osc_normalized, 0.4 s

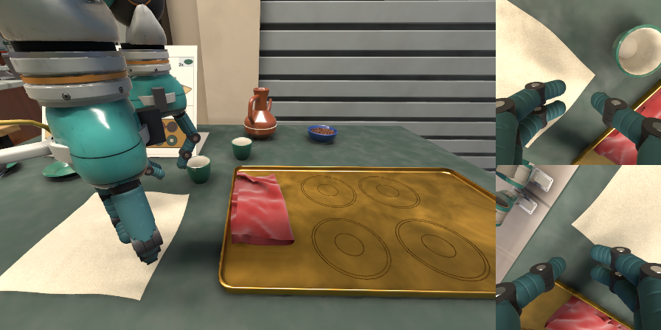R 352 115 82, 0 0 -100, 77 64 0, 23, tips 0 -21 145, 12 20 147, -12 20 147. L 510 137 83, 0 0 -100, 55 -83 0, 24, tips 0 21 145, 12 -20 146, -12 -20 146. Base. Head 0 30. Camera 199 0 260, 87 0 -50, 0 -100 0

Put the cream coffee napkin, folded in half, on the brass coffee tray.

[-0.037, 0.161, -0.043, -0.008, 0.003, 0.084, 0.62, 0.000, 0.000, 0.000, 0.000, 0.000, 0.000, 0.000, 0.000, 0.000, 0.000, 0.011, -0.044, 0.000, 0.000, 0.000, 0.62, 0.000, 0.000, 0.000, 0.000, 0.000, 0.000, 0.000, 0.000, 0.000, 0.000, 0.000, 0.000, 0.000, 0.000]
